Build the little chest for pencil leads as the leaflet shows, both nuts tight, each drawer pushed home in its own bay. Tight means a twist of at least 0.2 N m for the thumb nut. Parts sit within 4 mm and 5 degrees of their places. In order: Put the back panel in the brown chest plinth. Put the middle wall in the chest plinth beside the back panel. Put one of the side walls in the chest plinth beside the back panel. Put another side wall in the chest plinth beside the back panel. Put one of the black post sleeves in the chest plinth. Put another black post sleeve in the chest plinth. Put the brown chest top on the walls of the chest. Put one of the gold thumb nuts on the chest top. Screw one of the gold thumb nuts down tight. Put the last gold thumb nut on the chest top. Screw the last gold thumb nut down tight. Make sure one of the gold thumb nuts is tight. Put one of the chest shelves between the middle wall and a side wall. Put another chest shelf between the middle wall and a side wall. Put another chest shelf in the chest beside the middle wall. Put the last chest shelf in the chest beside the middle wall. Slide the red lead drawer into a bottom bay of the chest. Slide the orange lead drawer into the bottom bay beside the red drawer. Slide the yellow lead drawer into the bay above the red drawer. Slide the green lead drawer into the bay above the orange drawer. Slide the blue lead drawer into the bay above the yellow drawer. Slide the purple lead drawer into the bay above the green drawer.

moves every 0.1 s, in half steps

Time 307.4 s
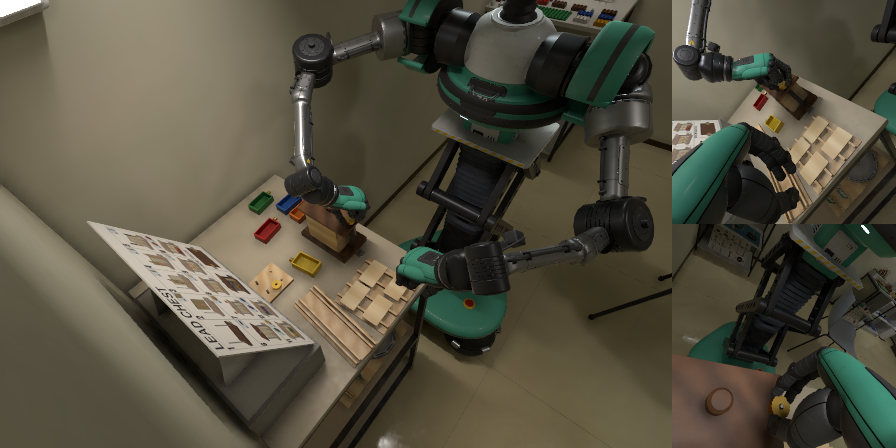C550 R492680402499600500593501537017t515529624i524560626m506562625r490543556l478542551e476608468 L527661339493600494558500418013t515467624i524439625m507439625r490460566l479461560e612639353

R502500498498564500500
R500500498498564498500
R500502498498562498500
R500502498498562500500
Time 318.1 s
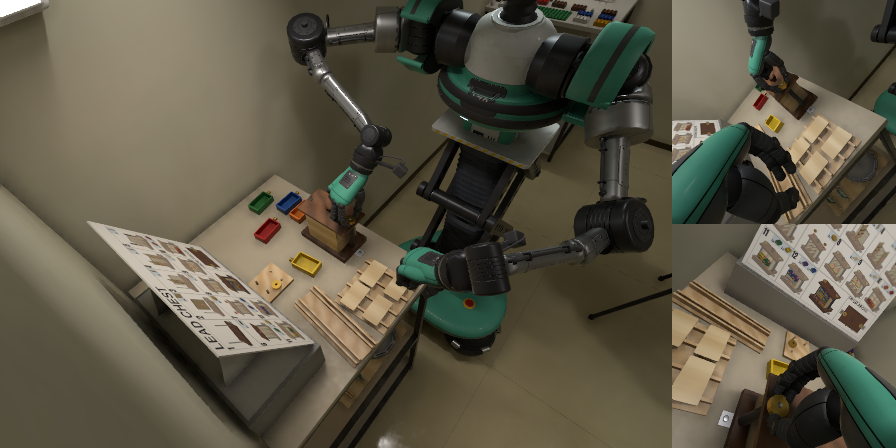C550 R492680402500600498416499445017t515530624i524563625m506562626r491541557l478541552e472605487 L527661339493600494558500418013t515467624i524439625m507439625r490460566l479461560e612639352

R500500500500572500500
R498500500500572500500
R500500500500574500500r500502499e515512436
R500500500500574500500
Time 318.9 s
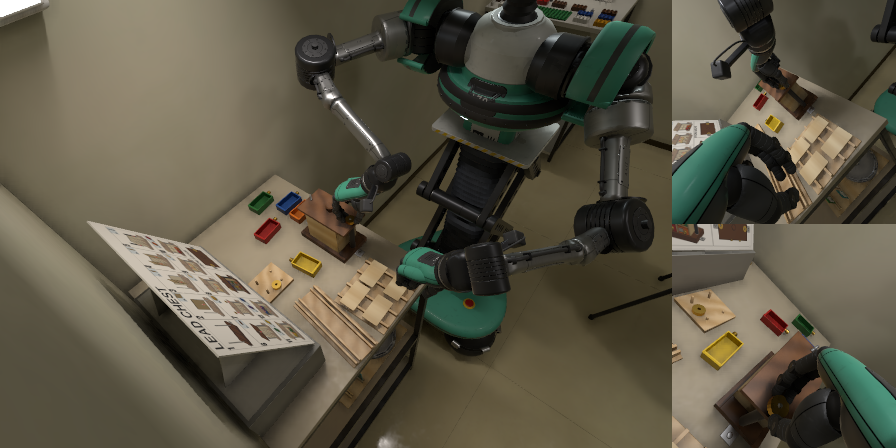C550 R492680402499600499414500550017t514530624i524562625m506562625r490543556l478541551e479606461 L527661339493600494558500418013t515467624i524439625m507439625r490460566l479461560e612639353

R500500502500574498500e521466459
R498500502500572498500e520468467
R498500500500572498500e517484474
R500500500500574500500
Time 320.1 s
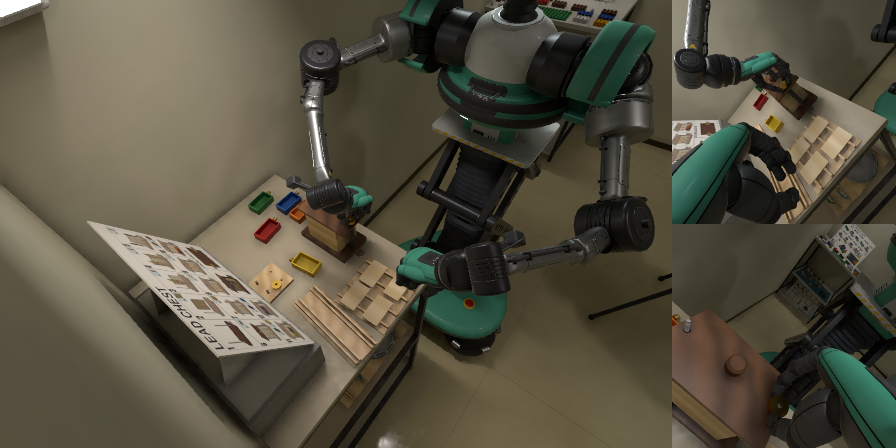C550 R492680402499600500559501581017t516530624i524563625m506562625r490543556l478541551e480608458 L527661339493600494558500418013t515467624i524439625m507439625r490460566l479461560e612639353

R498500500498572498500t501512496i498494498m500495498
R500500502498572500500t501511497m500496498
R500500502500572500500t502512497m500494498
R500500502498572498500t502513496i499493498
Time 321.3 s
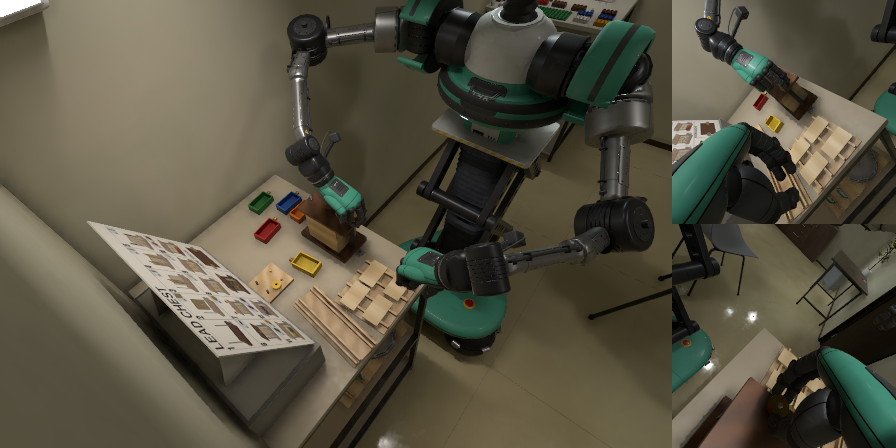C550 R492680402500600500581500441017t515530624i524563625m507562626r490543556l478541551e472607493 L527661339493600494558500418013t515467624i524439625m507439625r490460566l479461560e612639353

R502500502498516500500
Rt503512496
hold
Rt504513496m499493497
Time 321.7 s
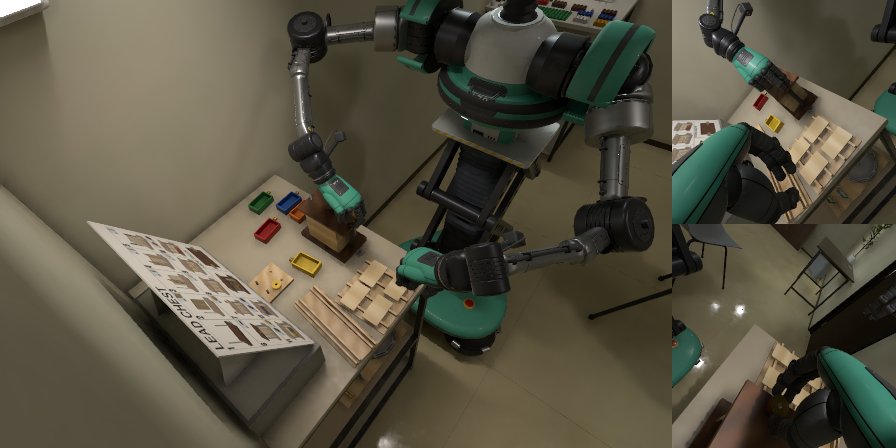C550 R492680402500600499576500435017t515530624i524562625m507562626r490543556l478541551e472607495 L527661339493600494558500418013t515467624i524439625m507439625r490460566l479461560e612639353

Rt502509498i499496499m499496498
Rt500502500i500499500m500499500
Rt500499500i500501500m501501500
Rt500499500i500502500m501502500
Rt500498500i500502500m500503500
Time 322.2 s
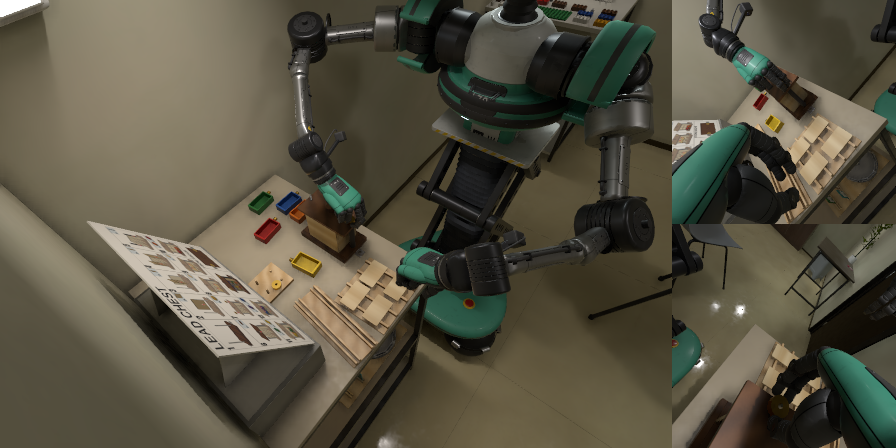C550 R492680402500600499576500435020t514528624i525564625m506563626r490543556l478541551e472607495 L527661339493600494558500418013t515467624i524439625m507439625r490460566l479461560e612639353

Rt500498500i500503500m500503500
Rt500493500i500507500m500509500r500499502l500499502
Rr500497503l501497503
Rt501496500i499505500r500499505l500498505
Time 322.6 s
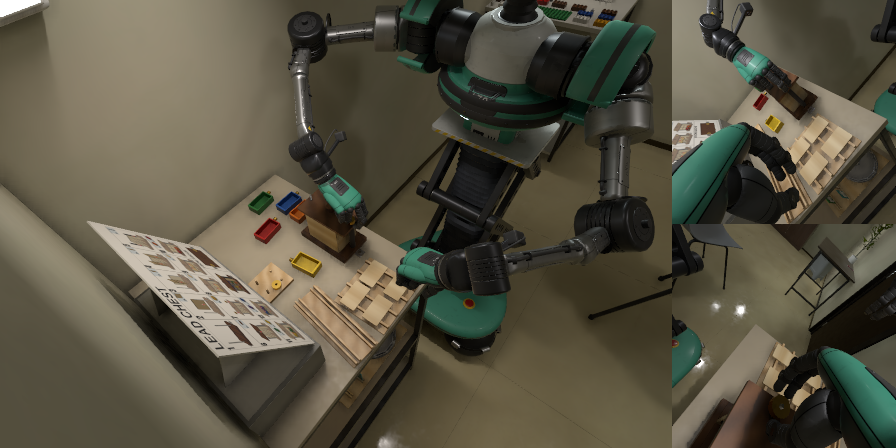C550 R492681402500600499576500435033t514522624i525570625m506571626r490542558l478540553e472607495 L527661339493600494558500418013t515467624i524439625m507439625r490460566l479461560e612639353

Rm500501499r500499503l500499503
Rr500501505l500500502
Rr500499505l501500502
R500500500500496500500
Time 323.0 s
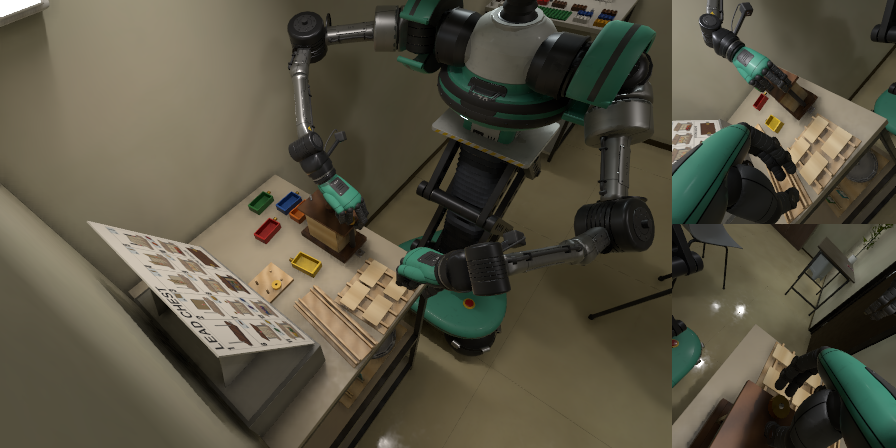C550 R492681402500600499576500435036t515521624i524572625m506572625r490541563l478539556e472607495 L527661339493600494558500418013t515467624i524439625m507439625r490460566l479461560e612639353

R500500500500480500500r500500502
R500500500502460500500r500500501l500500502
R500498500502438500500
R500498498500424502500
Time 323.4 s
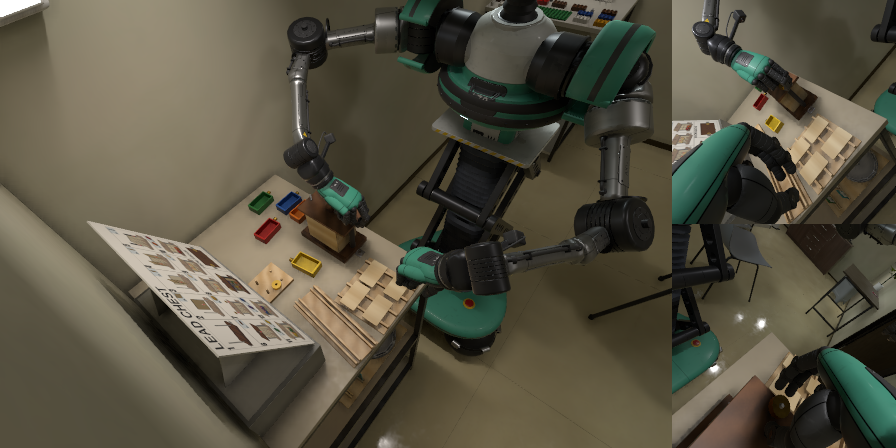C550 R492681402500600500592500460036t515521624i524572625m506572625r490540566l479539559e472608488 L527661339493600494558500418013t515467624i524439625m507439625r490460566l479461560e612639353

R502500498500420502500l500500501
R502498500502418500500
R502498500502418500500
R500500500502418502500
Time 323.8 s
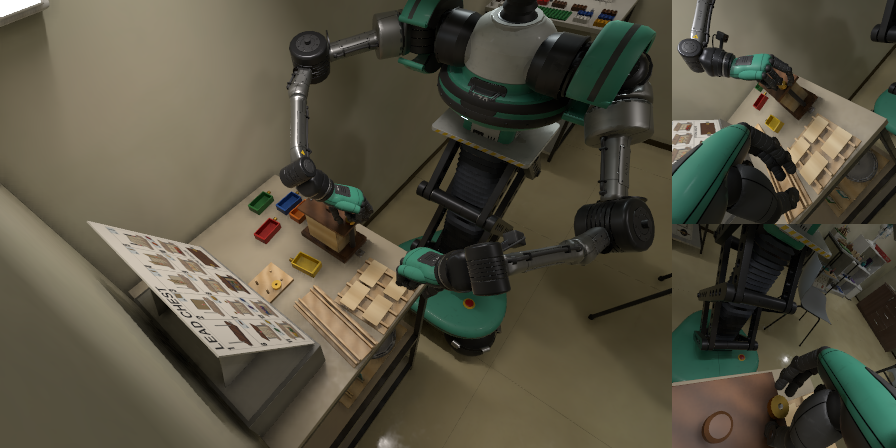C550 R492680402500600499598500520036t515521624i524572625m506572625r490540566l479539560e475610473 L527661339493600494558499418013t515467624i524439625m507439625r490460566l479461560e612639353

R500500500500418502500
R500498500500418502500e523490439
R500498500502418504500
R500498500502416504500
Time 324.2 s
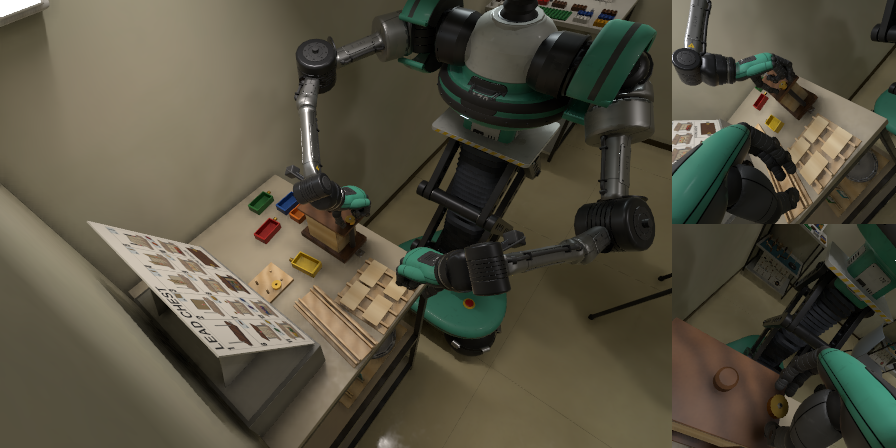C550 R492680402500600499568501573036t515521624i524572625m506572625r490540566l479539560e479609460 L527661339493600494558500418013t515467624i524439625m507439625r490460566l479461560e612638353

R500502500502416502500
R500500500500418502500
R500498500500418502500e513464474
R500498502500418502500
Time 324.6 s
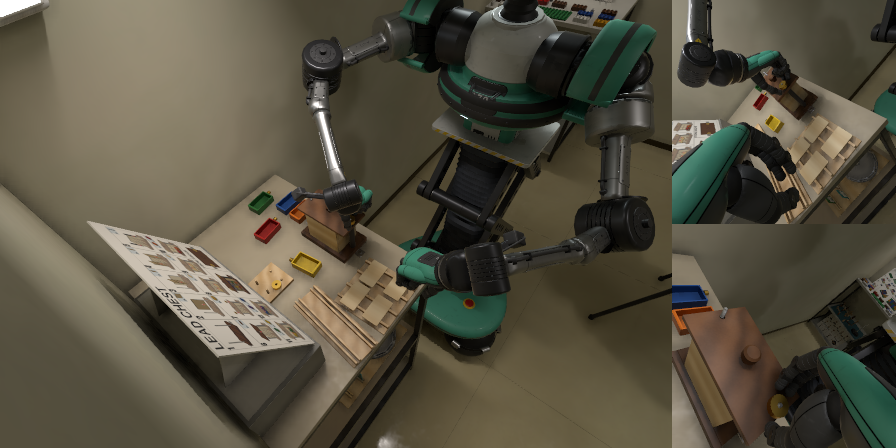C550 R493680402500600499512501599036t515521624i524572625m506572625r490540566l479539560e483605454 L527661339493600494558500418013t515467624i524439625m507439625r490460566l479461560e612639353

R498498502500420502500
R498496500500420502500e506470497
R500500502502418502500
R502500500500418502500
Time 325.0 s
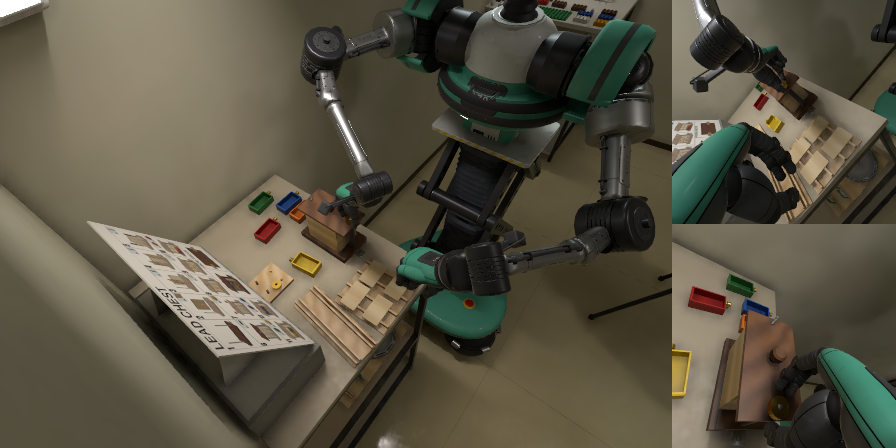C550 R492680402499600499452501588036t515521624i524572625m506572625r490540566l479539560e484598453 L527661339493600494558500418013t515467624i524439625m507439625r490460566l479461560e612638353

R502502502500418502500
R500498500500420502500
R500500500500420502500e486480532
R500500502500420502500
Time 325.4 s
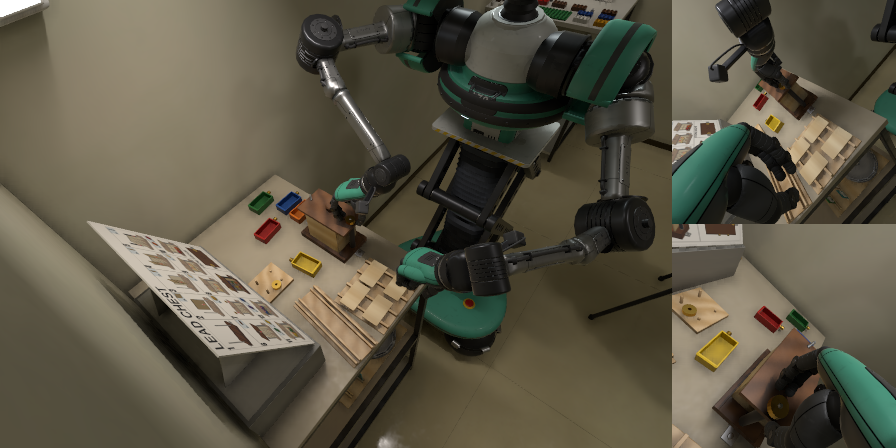C550 R492681402499600499410500544036t515521624i524572625m506572625r490540566l479539560e482594458 L527661339493600494558500418013t515467624i524439625m507439625r490460566l479461560e612638353

R500498502500418500500
R500498500500418500500
R502500500500420502500
R502500500500420502500e476504571
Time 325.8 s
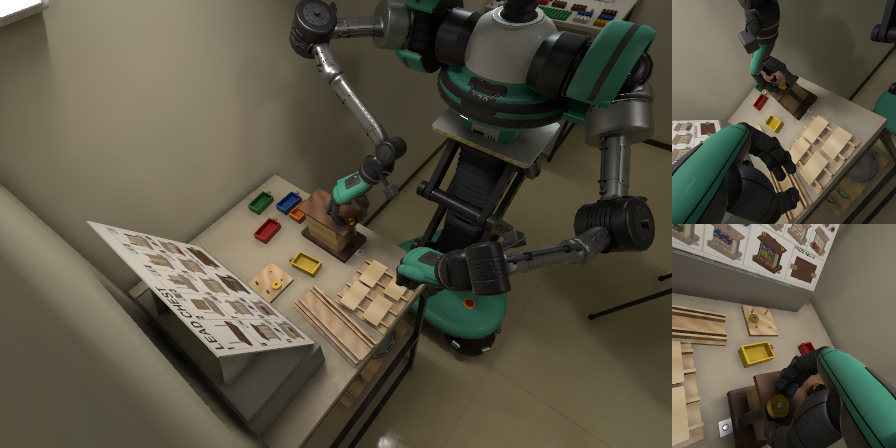C550 R492680402499600499401499483036t515521624i524572625m506572625r490540566l479539560e478589468 L527661339493600494558500418013t515467624i524439625m507439625r490460566l479461560e612638353

R500500502500418500500e472524590
R498500502500418500500e476532600
R498496502500420500500e484540601 Le500504500
R498502502500420500500e490548600
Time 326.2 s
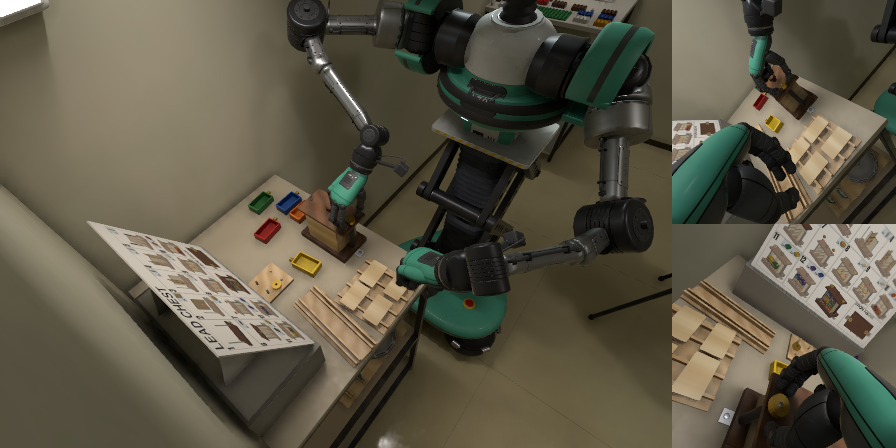C550 R493681403499600500430499429036t515521624i524572625m506572625r490540566l479539560e473596488 L527662339493600494558500418013t515467624i524439625m507439625r490460566l479461560e612640352

R496496500498422500500e500530583
R496500500500430500500e503520558
R498500500500446498500
R498500500498464498500e503510524
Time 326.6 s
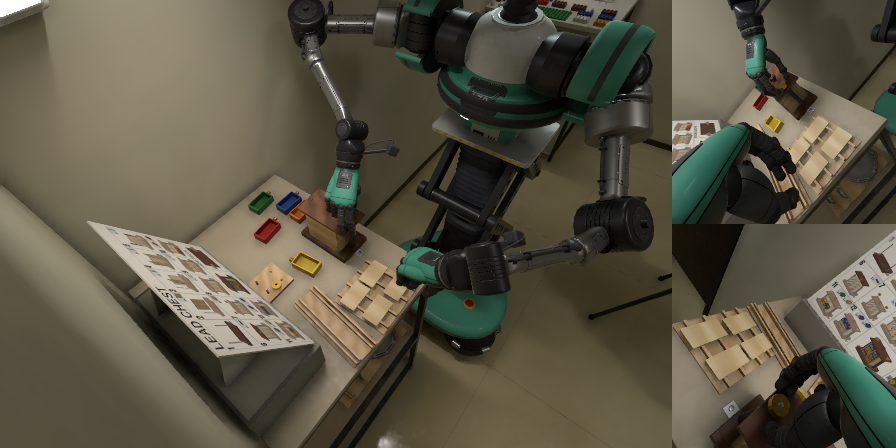C550 R492680403499600499474499403036t515521624i524572625m506572625r490540566l479539560e473600501 L527661339493600494558500418013t515467624i524439625m507439625r490460566l479461560e612639353

R498498498498482498500
hold
hold
hold
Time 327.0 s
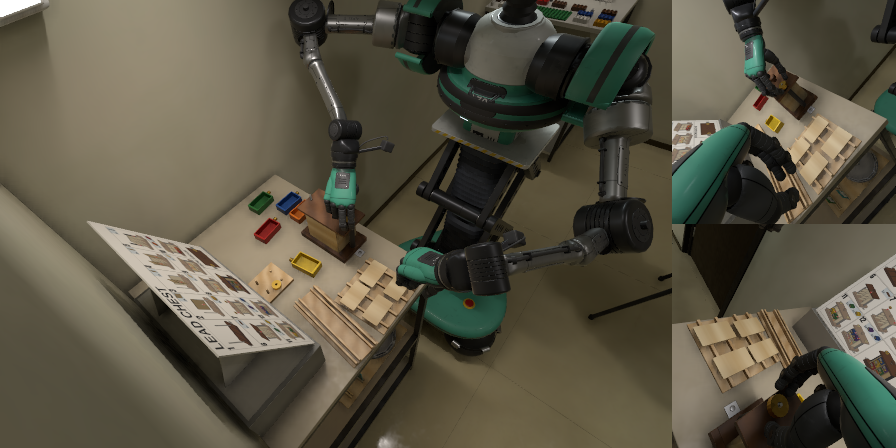C550 R492680403500600498482498402036t515521624i524572625m506572625r490540566l479539560e473601503 L527661339493600494558500418013t515467624i524439625m507439625r490460566l479461560e612639352

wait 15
Rt500501500i500498500m500499500
Rt500504500i500496500m500496500
Ri500496500
Rt500504500i500496500m500496500
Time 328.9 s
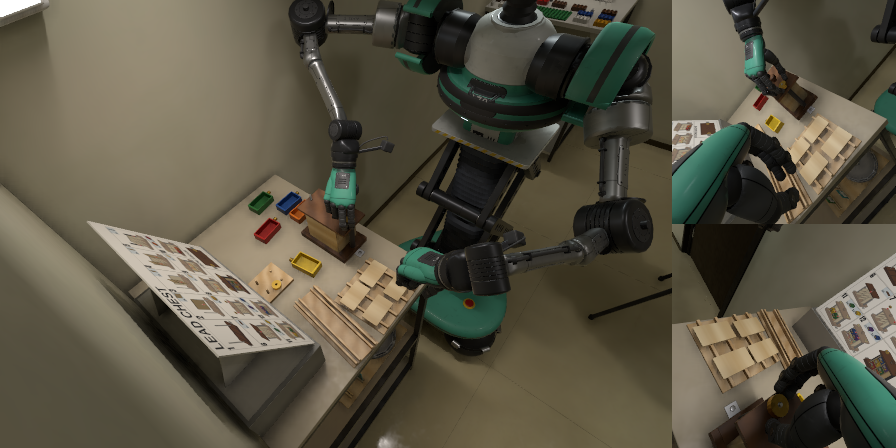C550 R492680402500600498482498402029t515525624i524568625m506569625r490540566l479539560e473601503 L527661339493600494558500418013t515467624i524439625m507439625r490460566l479461560e612639353

Rt500503500i500496500m500496500
Rt500503500i500496500m500496500
Rt500503500i500496500m500496500
Rt500503500i500495500m500496500
Rt500503500i501500500m500496500
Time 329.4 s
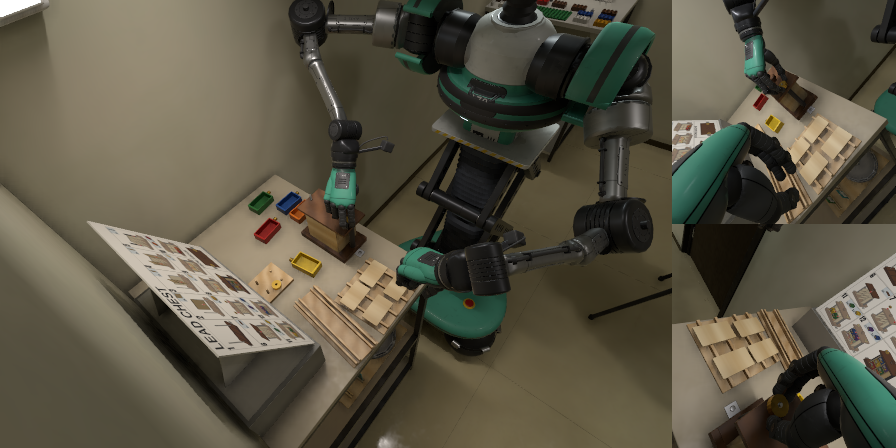C550 R492680402500600498482498402020t515528624i524564626m506563625r490540566l479539560e473601503 L527661339493600494558500418013t515467624i524439625m507439625r490460566l479461560e612639352

Rt500501500i500499500m499500500
R500500502500502500500t500506499i499497499m500498499r500500499l500500499
R500500502500514500500t501511497i498493498m500496498r500500497l501500497
R502500502502530500500t501509497i499494498
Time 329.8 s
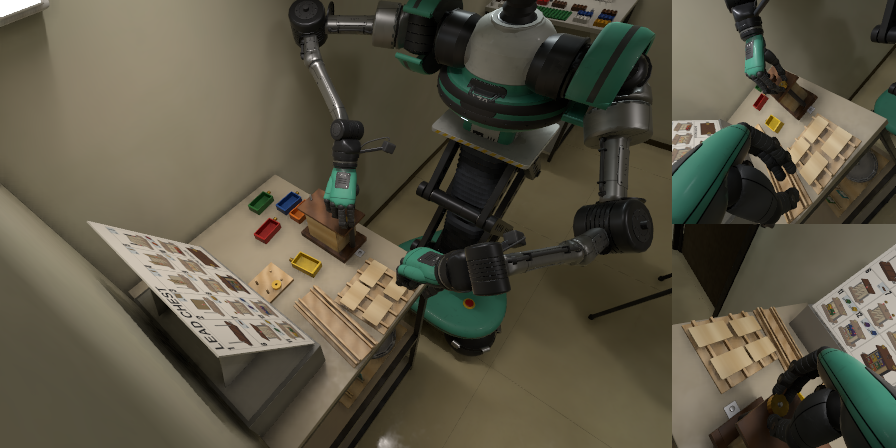C550 R492680403500600499475499403019t515530624i524564625m506563625r490540564l479539558e473601503 L527661339493600494558500418013t515467624i524439625m507439625r490460566l479461560e612639352

R502500500500548500500t501509498i499493498m500495498r500500497l501501497
R500500500500564500500t501509498m500494498r500500497l501500497
R500498500500572500500t502511497i499493498m499493498l500500498
R500500500500574500500t502513497i499492498r500500497l500500498
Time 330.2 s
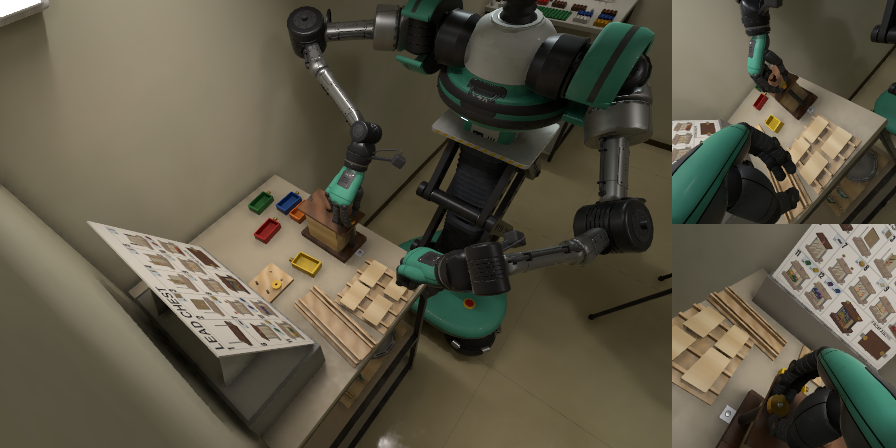C550 R492680403500600499433499426018t515529624i524563625m506563625r490540561l479539555e472604495 L527661339493600494558500418013t515467624i524439625m507439625r490460566l479461560e612639352

R500500500500574500500r500500497l500500498
R500500500500574500500l500501498
R500500500500574500500t502514496r500501498l500501498
R500500500500574500500
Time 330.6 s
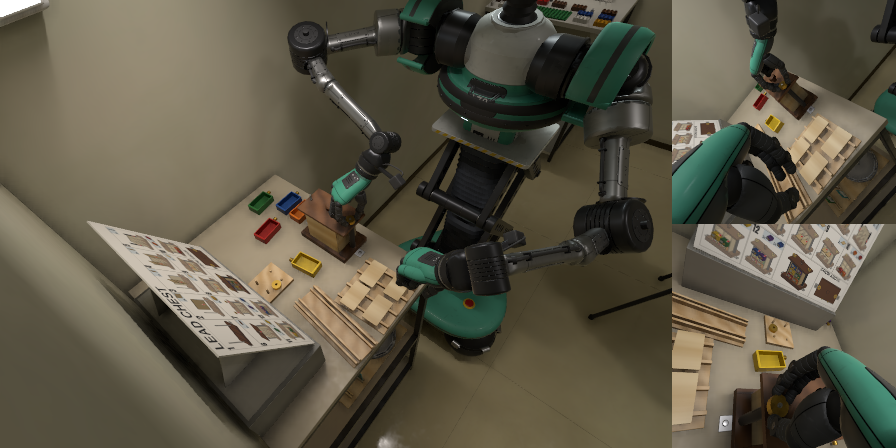C550 R492680402500600498404499473018t515529624i524562625m506562625r490541558l479540552e473607481 L527661339493600494558500418013t515467624i524439625m507439625r490460566l479461560e612639353

R500500500500572500500e514512432
R500500500502572500500r499501499l500501499
R500500500502574500500e519508441
R500500500500574500500e520490445
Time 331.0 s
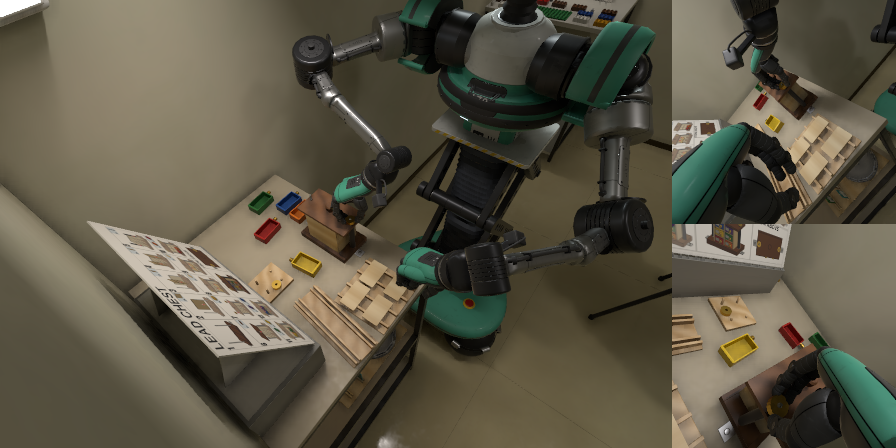C550 R493680402499600499404499528018t515529624i524562625m506562625r490542557l478541551e476610468 L527661339493600494558500418013t515467624i524439625m507439625r490460566l479461560e612639353

R498500500500572500500r500501499l500501500e522472447
R498500500500572498500e520466451
R498500500500574498500e521464457
R498500500500574500500e522468461
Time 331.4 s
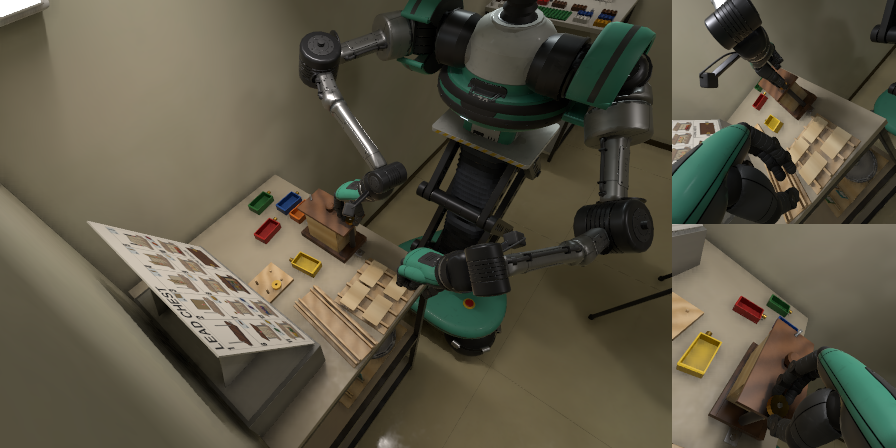C550 R493680402499600499433500574018t515529624i524562625m506562625r490542556l478542551e481603457 L527661339493600494558500418013t515467624i524439625m507439625r490460566l479461560e612639353

R498498500500572500500e519476472
R498500500500572498500
R498500500498574498500
R498500502498574498500
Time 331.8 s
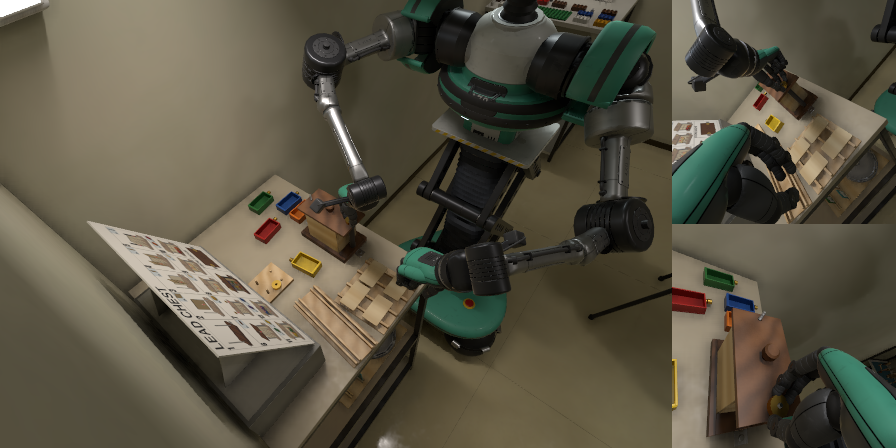C550 R492680402498600499482501598018t515529624i524562625m506562625r490542556l478542551e483602453 L527661339493600494558500418013t515467624i524439625m507439625r490460566l479461560e612639353

R498500502500572498500
R498500500500572498500
R500500500498574500500e491510513
R500500500498574500500
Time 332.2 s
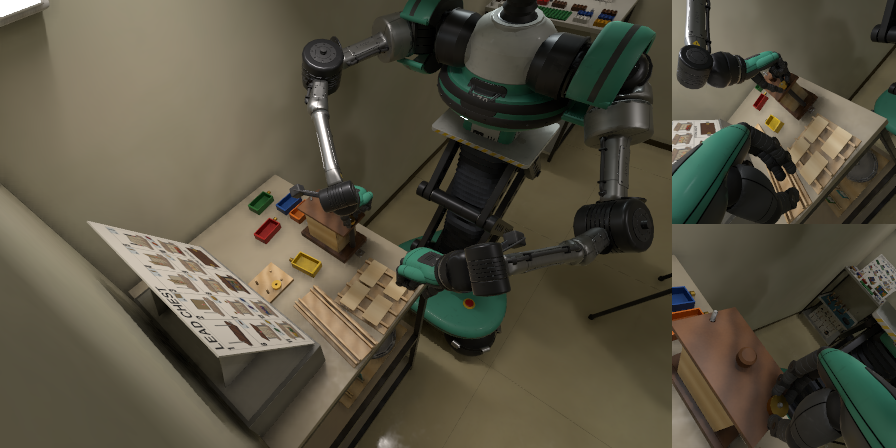C550 R492680402498600500537501593018t515529624i524562625m506562625r490542556l478542551e482606454 L527661339493600494558500418013t515467624i524439625m507439625r490460566l479461560e612639353

R500500500498572498500
R500500500498572498500
R500500502498574498500
R500500502498574500500
